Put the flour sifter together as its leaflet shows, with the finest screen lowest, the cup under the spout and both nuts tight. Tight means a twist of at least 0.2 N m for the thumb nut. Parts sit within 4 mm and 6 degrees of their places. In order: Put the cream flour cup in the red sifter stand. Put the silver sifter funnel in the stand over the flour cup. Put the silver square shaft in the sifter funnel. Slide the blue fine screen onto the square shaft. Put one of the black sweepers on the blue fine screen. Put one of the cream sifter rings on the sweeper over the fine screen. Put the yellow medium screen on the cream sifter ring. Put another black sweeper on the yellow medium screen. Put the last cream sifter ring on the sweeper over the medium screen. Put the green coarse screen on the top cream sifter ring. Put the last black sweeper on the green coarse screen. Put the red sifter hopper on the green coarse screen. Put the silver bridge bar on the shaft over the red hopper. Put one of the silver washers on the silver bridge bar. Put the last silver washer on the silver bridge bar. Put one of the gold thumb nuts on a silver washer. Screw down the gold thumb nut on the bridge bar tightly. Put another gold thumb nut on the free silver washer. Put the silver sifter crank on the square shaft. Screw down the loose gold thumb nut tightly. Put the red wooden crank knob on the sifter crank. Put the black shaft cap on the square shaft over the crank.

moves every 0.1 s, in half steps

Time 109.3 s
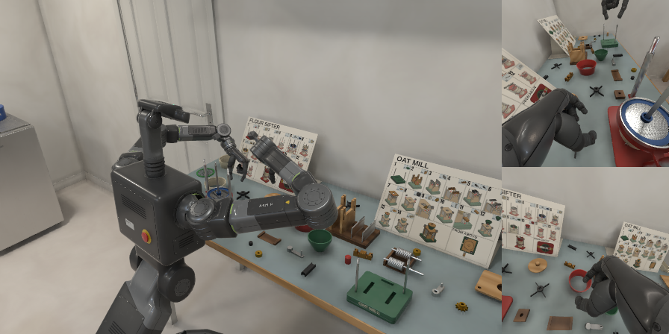C527 R515685577484594529587499550018t515524624i515570626m506543574r490540566l479539559e535652479 L471722649483588456407499536023t515479624i515426625m506456574r490460566l479461560e386668657

L510520528502466498500
L510522524500468498500
L511530522500472498500e488506500
L509540518500476500500
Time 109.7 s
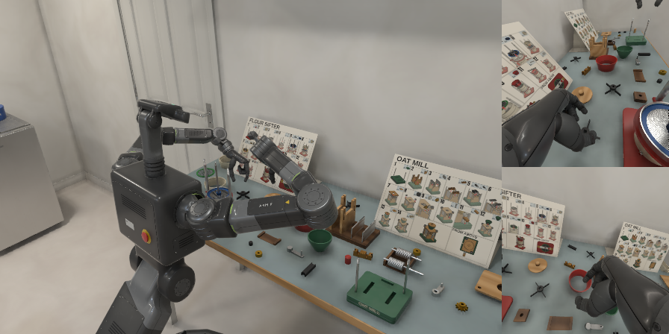C527 R515685577484594529587499550018t515524624i515570626m506543574r490540566l479539559e535652479 L474728655494588453401500513023t515479624i515426625m506456574r490460566l479461560e382669658

L510544512502480500500
L507540507502484500500
L506526503500488498500
L504518503500492500500
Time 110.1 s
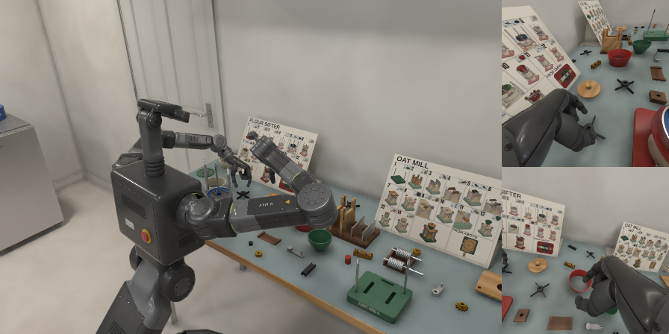C527 R515685577484594529587500550018t515524624i515570626m506543574r490540566l479539559e535652479 L476736657499588453400500501023t515479624i515426625m506456574r490460566l479461560e382673658

L502510502
hold
hold
hold
hold
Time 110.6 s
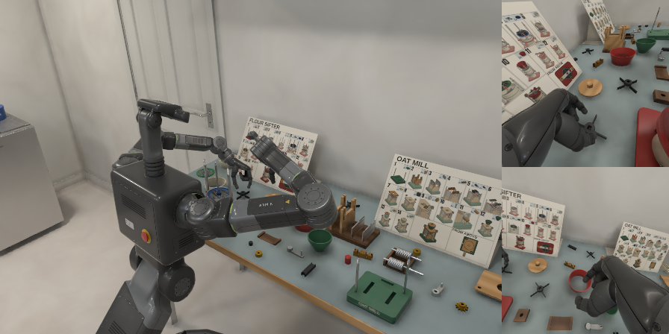C527 R515685577484594529587499550018t515524624i515570626m506543574r490540566l479539559e535652479 L477738657500588453400500500023t515479624i515426625m506456574r490460566l479461560e382673658

L498502498
L498506500
L498512500
L498518498
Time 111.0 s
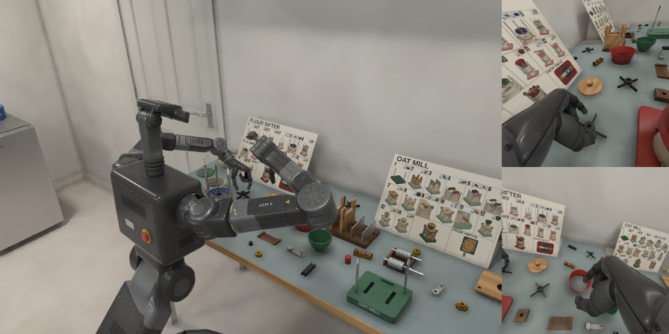C527 R515685577484594529587499550018t515524624i515570626m506543574r490540566l479539559e535652479 L476740657500588453400499500023t515479624i515426625m506456574r490460566l479461560e382674658

L498522498
L498524498
L498522498e504506499
L498516500500498498500
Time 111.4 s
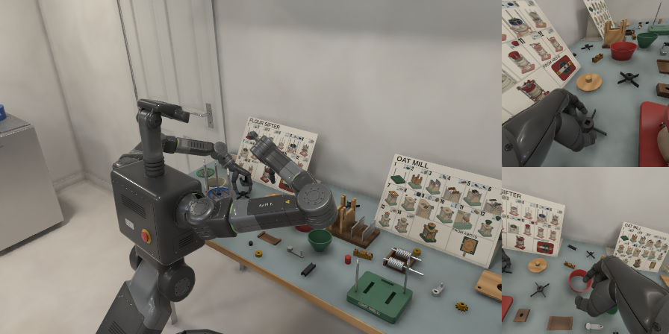C527 R515685577484594529587500550018t515524624i515570626m506543574r490540566l479539559e535652479 L476745657500588453400500500023t515479624i515426625m506456574r490460566l479461560e383677657

L500510500
L498506500
hold
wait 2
Lt500496500i500505500
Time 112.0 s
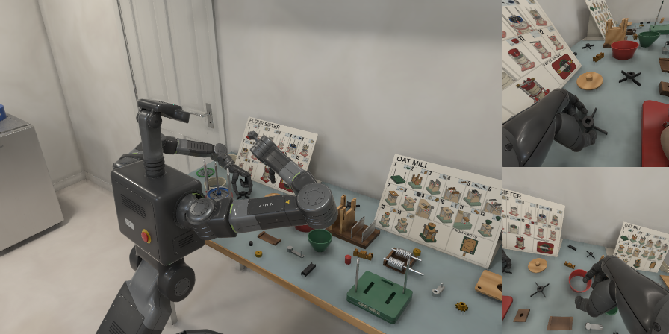C527 R515685577484594529587499550018t515524624i515570626m506543574r490540566l479539559e535652479 L477746657501588453400500499023t515479624i515427625m506456574r490460566l479461560e383678657

hold
Li500505500
Lt500497500i500505500
Li500505500
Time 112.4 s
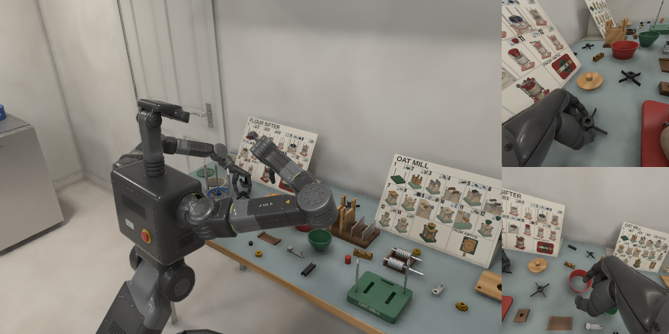C527 R515685577484594529587499550018t515524624i515570626m506543574r490540566l479539559e535652479 L477746657501588453400500499016t516475624i515433626m506456574r490460566l479461560e383678657

Lt500497501i500505500
Lt499497500i500506500
Lt499496500i500506500
Lt500498499i500503499
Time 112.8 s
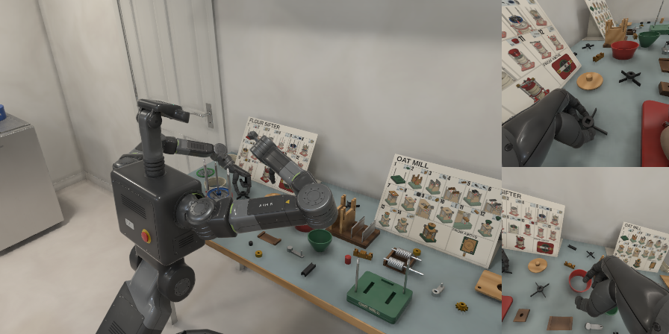C527 R515685577484594529587499550018t515524624i515570626m506543574r490540566l479539559e535652479 L477746657501588453400500499012t515474625i515437626m506456574r490460566l479461560e383678657

Lt501494499i501506498m500500499r500500499l500500499
Lt501489497i501510496m500500497r500500497l500500497
Lt501487497i502511497l501500497
Lt501487497m500500497r500500497
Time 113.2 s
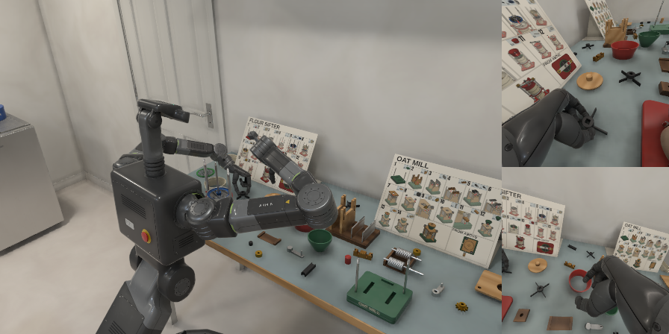C527 R515685577484594529587499550018t515524624i515570626m506543574r490540566l479539559e535652479 L477746657501588453400500499011t515473624i515438625m506456572r490460563l479461557e383678657

L500496498m500500497r500500497l501499497
L500488498i501511496m500500497
L498476498i501512496m500500497r500500497
L498460500m500500497r500500497l500500498
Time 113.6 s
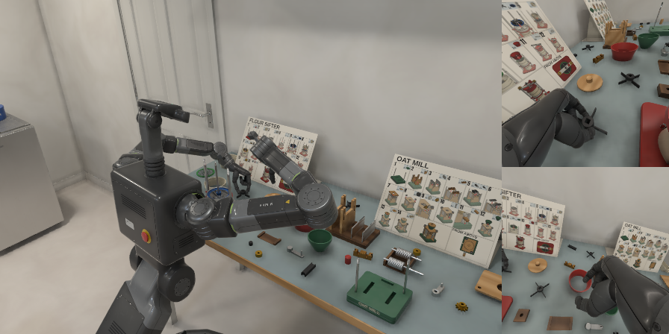C527 R515685577484594529587500550018t515524624i515570626m506543574r490540566l479539559e535652479 L476743657501588453400500499011t515472624i515437625m506456568r490460560l479460555e383677657

L498446500
L498432498502504500500i502511497m500500497r500499497l500500498
L497424493502508500500e496460501
L496422489500514500500m500500497l500499498
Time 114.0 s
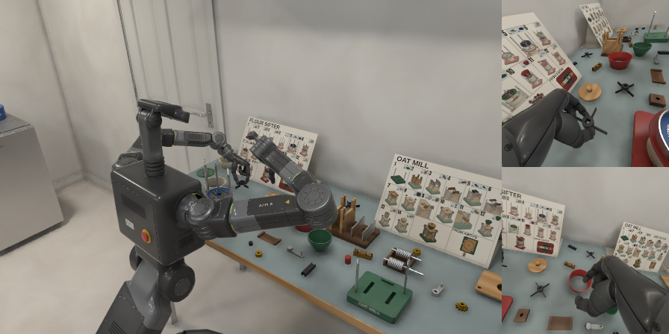C527 R515685577484594529587500550018t515524624i515570626m506543574r490540566l479539559e535652479 L476730657499589454400500503011t515472624i516437625m506456565r490459557l479460552e381670658

L493422483498518502500
L491424480500522502500m500499498r499499499
L491424480500524500500e511468496
Re500502500 L491424480500526500500
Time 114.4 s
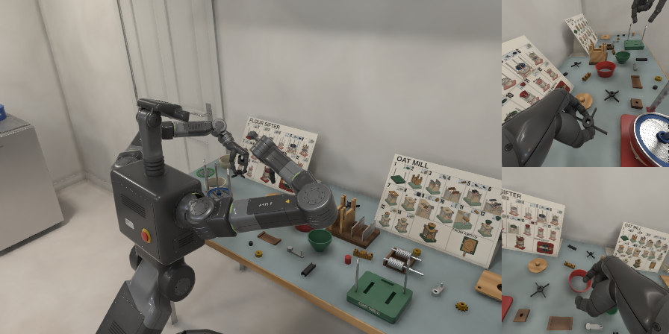C527 R515685577484594529587499550018t515524624i515570626m506543574r490540566l479539559e535652479 L474714653491589455402500519011t515472624i516437625m506455563r490458556l479459551e382664657

L491424480500526500500e517468495
Re502508500 L489430480500524502500r500499499l500499500
L493418481500524500500e519464493
L488434476500524502500
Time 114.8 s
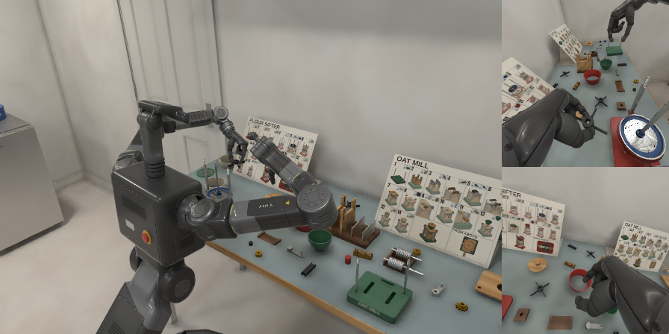C527 R515685577484594529587500550018t515524624i515570626m506543574r490540566l479539559e535653479 L472699649483589457407499536011t515472624i516437625m506455563r490457556l478458551e385658657

L488424474500526500500
L477438466500528500500
L470446459498528500500e503474494
L465452454498528502500
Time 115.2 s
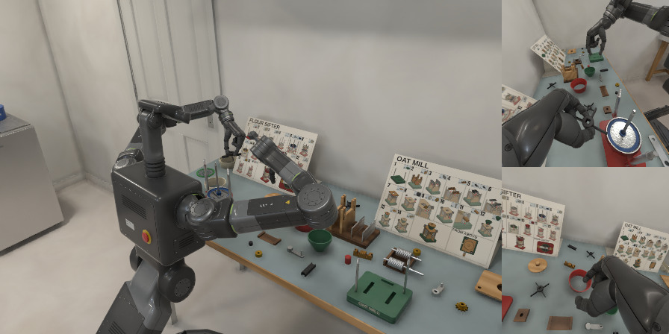C527 R515685577484594529587499550018t515524624i515570626m506543574r490540566l479539559e535652479 L467686642475589461415500553011t515472624i516437625m506455563r490457556l478458551e387653655

L465456452500528502500
L470466459500524500500
L475470466500520500500
L481478477500514500500
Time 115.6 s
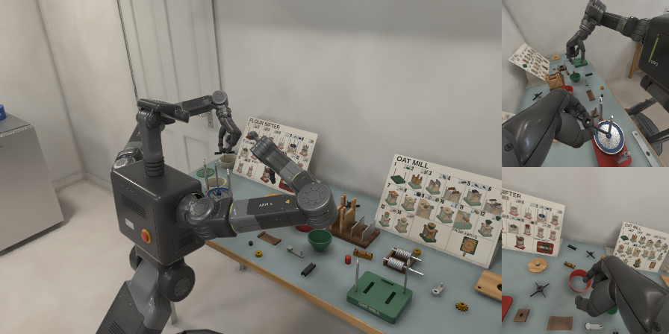C527 R515685577484594529587500550018t515524624i515570626m506543574r490540566l479539559e535652479 L461680634469589466425499566011t515472624i516437625m506455563r490457556l478458551e386650655

L488484484500508500500
hold
L496496497
hold
hold
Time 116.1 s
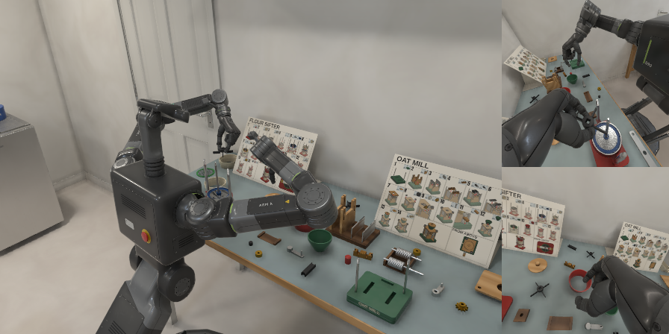C527 R515685577484594529587499550018t515524624i515570626m506543574r490540566l479539559e535652479 L461678633468589467427499568011t515472624i516437625m506455563r490457556l478458551e386649655

L495500495
L491500491
L488500486
L485500481
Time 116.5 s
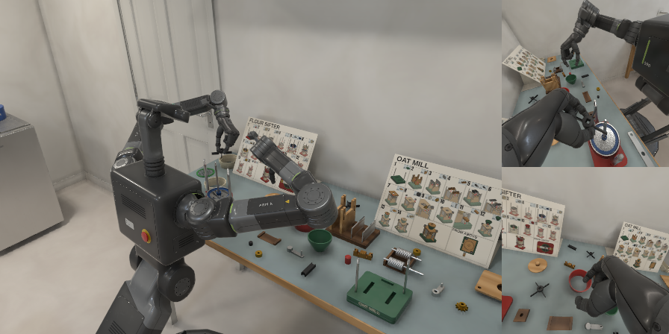C527 R515685577484594529587499550018t515524624i515570626m506543574r490540566l479539559e535652479 L459679631468589467427499568011t515472624i516437625m506455563r490457556l478458551e384649655

L481502477502498500500e476494500
L478502474
L478502474502498500500t502488497
L477502476500496500500
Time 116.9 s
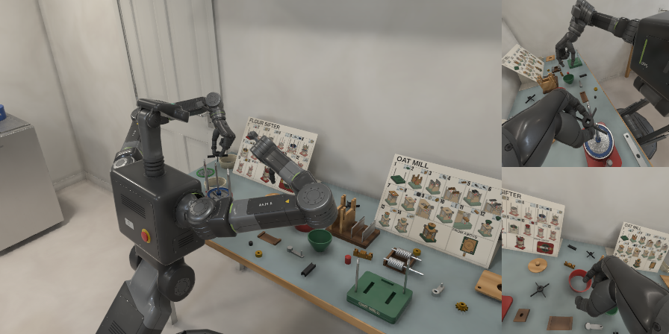C527 R515685577484594529587499550018t515524624i515570626m506543574r490540566l479539559e535652479 L455680626468589467426498567011t516472624i516437625m506455563r490457556l478458551e379649655

L483506479
L486512484500498498500
L492516489
L493516493
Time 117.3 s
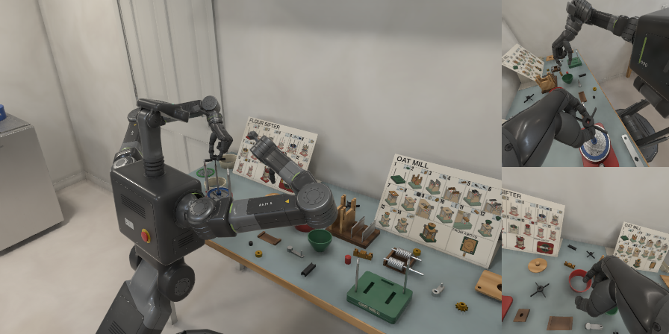C527 R515685577484594529587500550018t515524624i515570626m506543574r490540566l479539559e535652479 L453683623470589467425499566011t516472624i516437625m506455563r490457556l478458551e375650655

L496512497
L498508500
hold
L498500498
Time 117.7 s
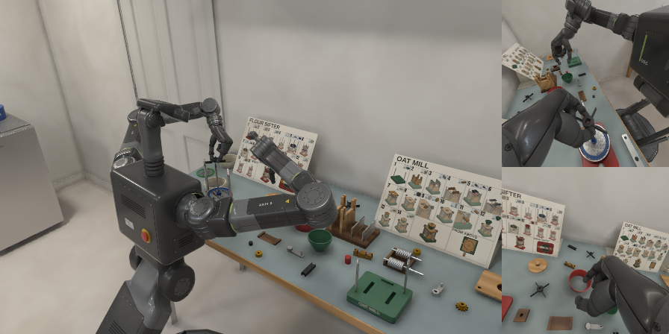C527 R515685577484594529587499550018t515524624i515570626m506543574r490540566l479539559e535652479 L453684623469589467425499566011t516472624i516437625m506455563r490457556l478458551e375651656

hold
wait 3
L498502500
L498504500
L498508498
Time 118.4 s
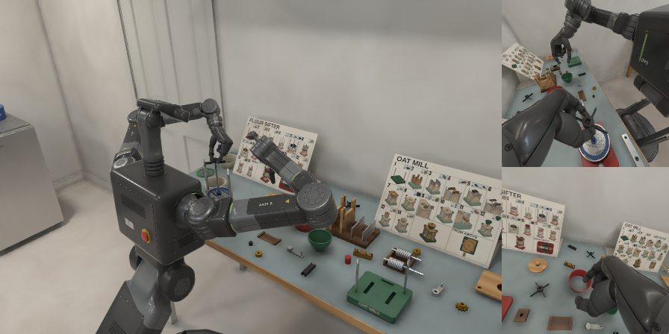C527 R515685577484594529587499550018t515524624i515570626m506543574r490540566l479539559e535652479 L453685623469589467425499566011t516472624i516437625m506455563r490457556l478458551e375652656

L498508498
L498510498502500500500e498496500
Re502508500 L498510498
L498510498e498500500
